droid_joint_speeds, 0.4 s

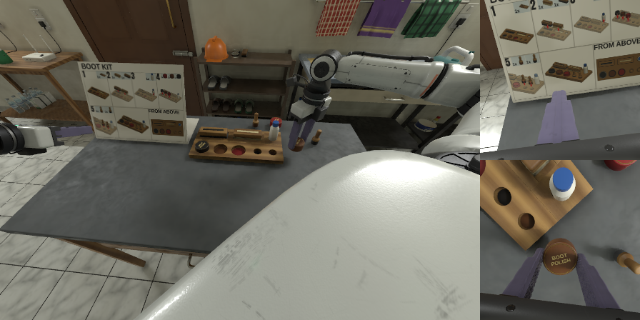R joints 69 97 -71 110 91 -86 19, 333 -501 875, 1 0 -100, -10 -100 0, 54. L joints 74 20 -61 50 88 -45 -30, 769 65 954, 59 -60 -54, -71 -70 0, 0. Torso joints 313. Base. Head -40 49. Camera 130 -50 1279, 51 -42 -75, -64 -77 0

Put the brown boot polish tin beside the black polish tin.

[0.07, -0.50, 0.13, -0.03, -0.10, -0.24, 0.44, 0.66, -0.02, 0.00, 0.00, -0.01, 0.00, 0.02, -0.02, 1.00, 0.012, 0.000, 0.000, 0.000, 0.00, 0.00]
